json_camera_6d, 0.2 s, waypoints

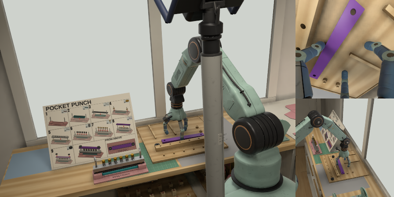R 159 180 1515, 8 92 39, -25 -36 90, 99, tips 0 -58 147, 50 29 146, -50 29 147. Base. Camera 787, -7 -92 -38
{"arm": {"position": [0.159, 0.180, 1.515], "rotation": [-0.965, 0.165, -0.202, -0.249, -0.357, 0.900], "gripper": 0.099, "thumb": [0.000, -0.058, 0.147], "index": [0.050, 0.029, 0.146], "middle": [-0.050, 0.029, 0.147]}, "base": [0.000, 0.000, 0.000]}

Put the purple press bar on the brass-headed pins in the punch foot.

{"arm": {"position": [0.159, 0.174, 1.510], "rotation": [-0.965, 0.165, -0.202, -0.249, -0.357, 0.900], "gripper": 0.099, "thumb": [0.000, -0.057, 0.146], "index": [0.050, 0.029, 0.146], "middle": [-0.050, 0.029, 0.147]}, "base": [0.000, 0.000, 0.000]}
